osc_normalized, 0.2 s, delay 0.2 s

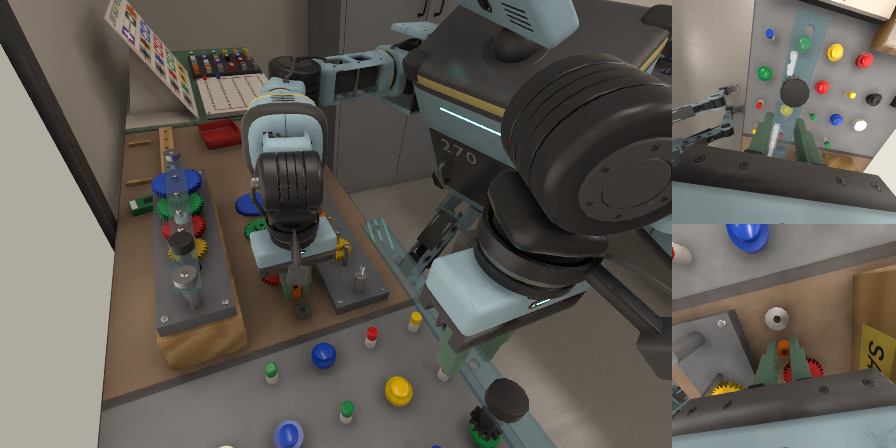R 587 -1 13, 0 0 -100, 96 -29 0, 16. L 570 255 172, 0 0 -100, 96 -30 0, 29. Base. Camera 771 291 458, -50 -56 -66, -77 63 5

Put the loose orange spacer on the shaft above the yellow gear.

[-0.002, 0.001, 0.108, 0.000, 0.000, 0.000, 0.87, 0.000, 0.000, 0.000, 0.000, 0.000, 0.000, 0.68, 0.000, 0.000, 0.000]
